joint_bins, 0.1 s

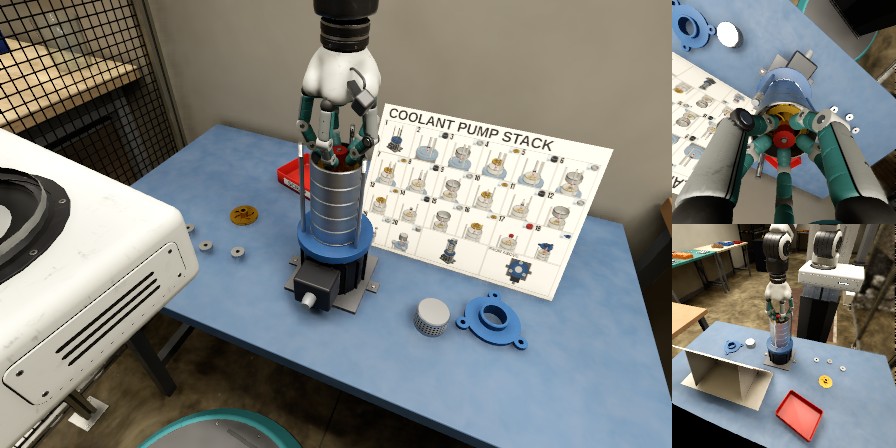R joints 13 15 127 0 38 -89, 459 -89 295, 0 0 -100, 22 97 0, 31, tips 0 -23 147, 23 -7 147, 14 19 147, -13 19 146, -23 -7 147. Torso joints 804. Base. Camera 34 -304 584, 66 33 -68, 48 -88 3

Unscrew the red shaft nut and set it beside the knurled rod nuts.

128 128 128 128 128 168 50 128 128 128 128 128 128 128 128 128 128 128 128 128 128 128 128 128 128 128
